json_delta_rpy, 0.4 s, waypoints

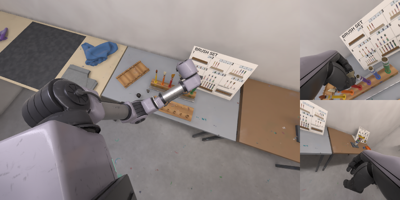R 441 -311 1120, 0 1 -100, 100 0 0, 24, tips 15 27 124, 22 66 125, 5 66 125, -11 40 66, -27 38 60. L 559 349 1019, -5 -2 -100, -68 -73 5, 8, tips 15 -33 124, 21 -55 125, 5 -55 125, -12 -43 56, -28 -40 51. Base. Head 64 68. Camera 185 51 1685, 16 34 -93, 90 -44 0

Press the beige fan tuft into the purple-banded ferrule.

{"right": {"position": {"x": -0.1, "y": 0.4, "z": 0.0}, "rotation": {"roll": 0.0, "pitch": 0.1, "yaw": 0.0}, "thumb": {"thumb_x": 0.0, "thumb_y": -1.8, "thumb_z": 0.0}, "index": {"index_x": 0.4, "index_y": -0.2, "index_z": 0.0}, "middle": {"middle_x": 0.0, "middle_y": 0.6, "middle_z": -0.1}, "ring": {"ring_x": -0.1, "ring_y": 0.0, "ring_z": -0.4}, "little": {"little_x": -0.3, "little_y": 0.1, "little_z": -0.5}}, "left": {"position": {"x": 10.7, "y": 3.7, "z": -20.0}, "rotation": {"roll": -0.2, "pitch": -0.6, "yaw": -1.9}, "grip": 0.00, "thumb": {"thumb_x": 1.2, "thumb_y": -16.4, "thumb_z": -5.5}, "index": {"index_x": -1.0, "index_y": 8.7, "index_z": -3.7}, "middle": {"middle_x": 0.0, "middle_y": 7.3, "middle_z": -3.7}, "ring": {"ring_x": 0.2, "ring_y": 0.4, "ring_z": 0.3}, "little": {"little_x": 0.4, "little_y": 0.7, "little_z": 0.5}}, "base": {"forward": 0.0, "left": 0.1, "turn_left": 0.0}}
